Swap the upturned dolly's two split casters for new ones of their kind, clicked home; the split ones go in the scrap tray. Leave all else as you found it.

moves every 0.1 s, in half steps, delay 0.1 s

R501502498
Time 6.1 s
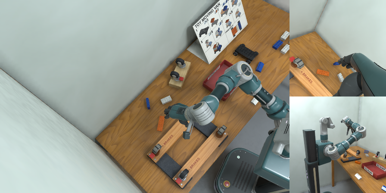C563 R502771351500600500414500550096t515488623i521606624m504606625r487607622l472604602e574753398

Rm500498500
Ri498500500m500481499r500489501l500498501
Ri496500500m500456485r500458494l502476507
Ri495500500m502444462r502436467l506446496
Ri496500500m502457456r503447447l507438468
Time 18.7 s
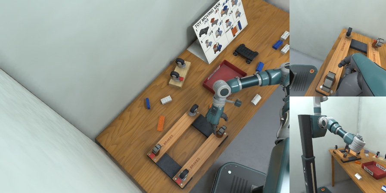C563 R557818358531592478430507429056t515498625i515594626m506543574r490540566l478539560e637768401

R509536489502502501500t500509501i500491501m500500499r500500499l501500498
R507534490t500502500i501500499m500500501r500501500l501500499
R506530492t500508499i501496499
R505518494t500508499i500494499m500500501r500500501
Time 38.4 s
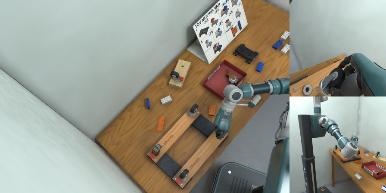C563 R553811351472595487479480404029t513521624i515582624m506546563r490543556l478541551e648777391

R510508498t505538486i505453485
R519514497
R521516496
R517516497
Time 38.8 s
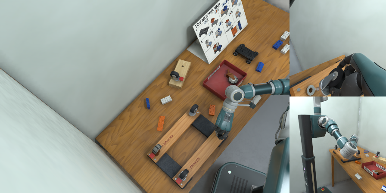C563 R556813351472595487479480404029t513521624i518582625m506546563r490543556l478541551e651776390

R510518498t505539485i503452484
R505518498
R502518496
R499518497
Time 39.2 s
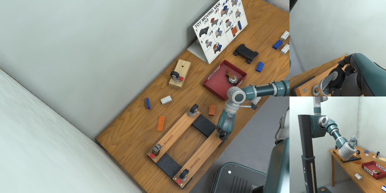C563 R558817350472595487479481404028t513521623i518582625m506546563r490543556l478541551e653777388

R498518499
R500518500
R502518501
hold
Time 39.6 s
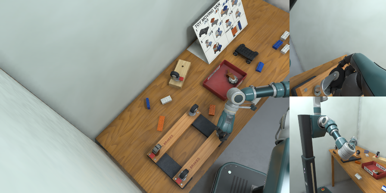C563 R557819350471595486480480404027t509523622i518584625m506546563r490543556l478541551e653777388

R502514501t511537486i503448482
hold
R500512500
R500504500t512537486i504447482
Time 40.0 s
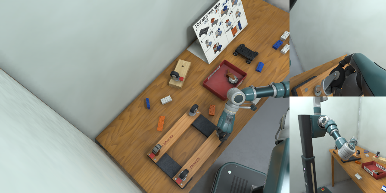C563 R557819350471595487480480404027t509524622i517585624m506546563r490543556l478541551e653777388

R502494501
R503486499
R502484495
R504492495
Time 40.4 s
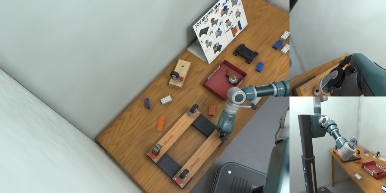C563 R558816350472595487479481404028t516522623i516584624m506546563r490543556l478541551e653776389

R506504496
R505514498t503538485i505449483
R501518498
R499518497
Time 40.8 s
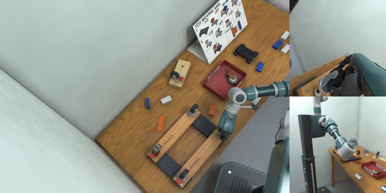C563 R559818350472595487479481404028t516523623i515584624m506546563r490543556l478541551e654776388

R501518498t503537486
hold
R500516500
Ri507447482
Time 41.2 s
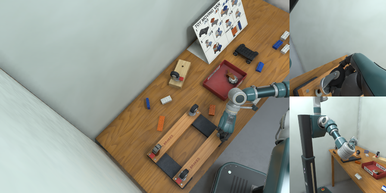C563 R559819350471595487480481404027t512523623i515585624m506546563r490543556l478541551e654777387

hold
R500512500
R500504500
R500494500t507537486i507446482
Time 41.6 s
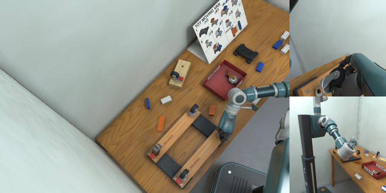C563 R559818350472595487479481404027t512523623i515585624m506546563r490543556l478541551e654777388

R497486501
R493482501
R489492500
R487506501t503538485i508448483
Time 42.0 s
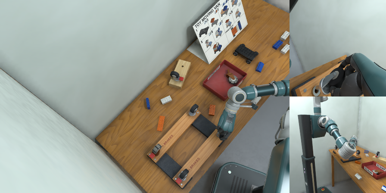C563 R558816350472595487479481404028t515522623i513584624m506546563r490543556l478541551e653776389

R491514500
R498516499
R501518498
R499518497
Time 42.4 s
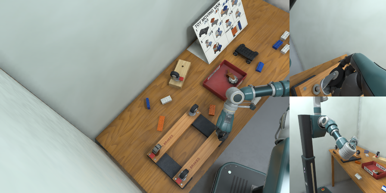C563 R557819351472595487479481404027t512523623i517585624m506546563r490543556l478541551e652778388

hold
hold
hold
R500510500
